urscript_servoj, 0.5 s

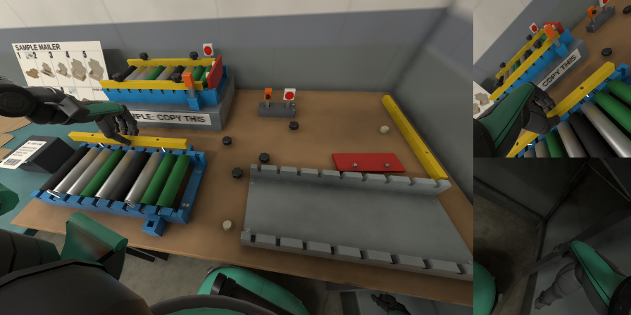R joints -50 12 11 125 19 -30 -3, 224 -289 603, 0 0 -100, 100 0 0, 96, tips 15 -12 123, 21 106 124, 4 106 125, -13 107 122, -28 104 102. L joints 101 131 -87 137 83 -56 15, 328 452 945, 3 0 -100, -99 -12 -3, 10, tips 15 -34 124, 19 -60 125, 4 -58 125, -13 -56 122, -28 -56 109. Torso joints 206. Base. Head 24 42. Camera 149 34 1248, 56 30 -77, 40 -91 -7
servoj([-0.8651, 0.2072, 0.1867, 2.1887, 0.3266, -0.5304, -0.0578]) # right
rq_move(0) # right
set_thumb([0.015, -0.012, 0.123]) # right
set_index([0.021, 0.106, 0.124]) # right
set_middle([0.004, 0.106, 0.125]) # right
set_ring([-0.013, 0.107, 0.122]) # right
set_little([-0.028, 0.104, 0.102]) # right
servoj([1.7634, 2.2924, -1.5208, 2.3985, 1.4441, -0.9715, 0.2698]) # left
rq_move(229) # left
set_thumb([0.015, -0.034, 0.124]) # left
set_index([0.019, -0.060, 0.125]) # left
set_middle([0.004, -0.058, 0.125]) # left
set_ring([-0.013, -0.056, 0.122]) # left
set_little([-0.028, -0.056, 0.109]) # left
set_torso([0.206])
set_base([0.000, 0.000, 0.0000])
set_head([0.4188, 0.7315])

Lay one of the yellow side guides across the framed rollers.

servoj([1.7581, 2.2979, -1.5333, 2.4024, 1.4334, -0.9570, 0.2702]) # left
rq_move(255) # left
set_thumb([0.014, -0.063, 0.112]) # left
set_index([0.020, -0.041, 0.117]) # left
set_middle([0.004, -0.051, 0.122]) # left
set_ring([-0.012, -0.051, 0.119]) # left
set_base([0.000, 0.000, -0.0001])
set_head([0.4169, 0.7306])
